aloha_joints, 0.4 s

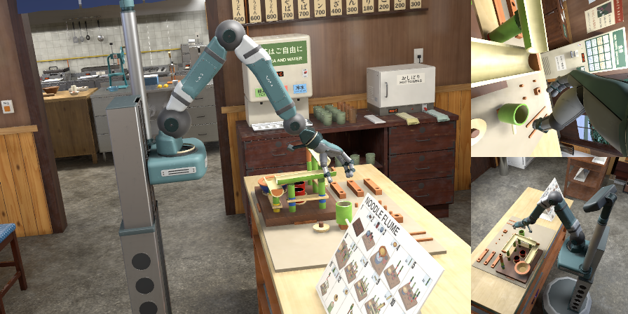R joints 10 32 122 -19 -41, 593 -106 187, 17 -43 -89, 93 36 1, 66, tips 15 6 124, 23 87 125, 7 88 125. Torso joints 751. Base. Camera 108 -1681 736, 8 96 -27, 99 -11 -8
[0.178, 0.567, 2.122, -0.340, -0.708, 0.69, 0.015, 0.006, 0.124, 0.023, 0.087, 0.125, 0.007, 0.088, 0.125, 0.751, 0.000, 0.000, 0.000]

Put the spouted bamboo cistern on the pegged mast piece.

[0.226, 0.729, 2.076, -0.470, -0.770, 0.69, 0.015, 0.006, 0.124, 0.023, 0.088, 0.125, 0.006, 0.088, 0.125, 0.751, 0.000, 0.000, 0.000]
